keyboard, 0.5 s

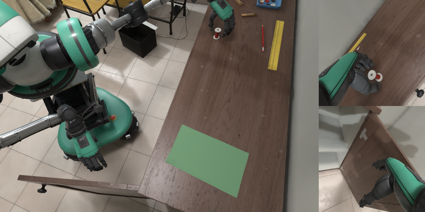R -309 753 205, 0 100 0, 42 0 -91, 96, tips 15 -12 123, 21 106 124, 4 106 125, -13 107 122, -28 104 102. L 214 613 708, 0 100 0, -75 0 66, 49, tips 15 -16 124, 21 -79 125, 4 -81 125, -12 -81 122, -27 -83 109. Camera 1454, -7 88 48, 100 8 0

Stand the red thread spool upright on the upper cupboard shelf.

L> f1 x9 thumb 0 -5 0 index 0 6 0 middle 0 6 0 ring 0 6 0 little 0 6 0
